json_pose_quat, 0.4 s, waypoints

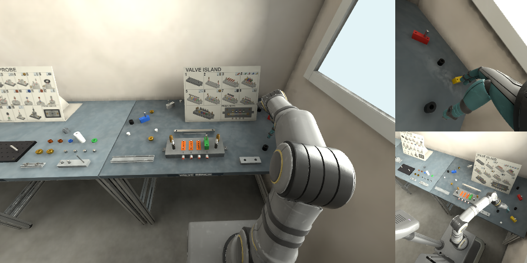R 452 -212 102, 0 1 -100, 12 -99 -1, 72, tips 13 -3 105, 18 82 105, 4 82 105. Base. Camera 21 156 551, 72 -2 -69, -3 -100 0
{"arm": {"position": [0.452, -0.212, 0.102], "rotation": [0.003, -0.998, -0.058, 0.001], "gripper": 0.072, "thumb": [0.013, -0.003, 0.105], "index": [0.018, 0.082, 0.105], "middle": [0.004, 0.082, 0.105]}, "base": [0.000, 0.000, 0.000]}

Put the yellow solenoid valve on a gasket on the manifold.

{"arm": {"position": [0.446, -0.330, 0.083], "rotation": [0.001, -0.977, 0.215, 0.002]}}
